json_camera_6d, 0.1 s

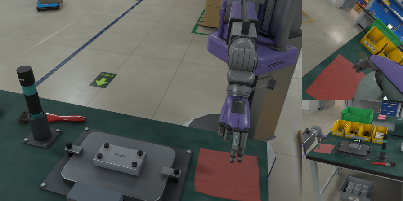R 235 122 810, -1 83 56, -23 54 -81, 93, tips 15 -10 122, 24 103 119, 6 105 123, -9 31 79, -18 32 71. Camera 1425, 1 -83 -56
{"arm": {"position": [0.235, 0.122, 0.810], "rotation": [0.974, 0.133, -0.185, -0.228, 0.545, -0.807], "gripper": 0.093, "thumb": [0.015, -0.010, 0.122], "index": [0.024, 0.103, 0.119], "middle": [0.006, 0.105, 0.123], "ring": [-0.009, 0.031, 0.079], "little": [-0.018, 0.032, 0.071]}}

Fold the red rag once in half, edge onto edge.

{"arm": {"position": [0.243, 0.133, 0.804], "rotation": [0.979, 0.119, -0.163, -0.202, 0.549, -0.811], "gripper": 0.093, "thumb": [0.015, -0.010, 0.122], "index": [0.023, 0.103, 0.119], "middle": [0.006, 0.105, 0.123], "ring": [-0.009, 0.031, 0.078], "little": [-0.018, 0.033, 0.070]}}
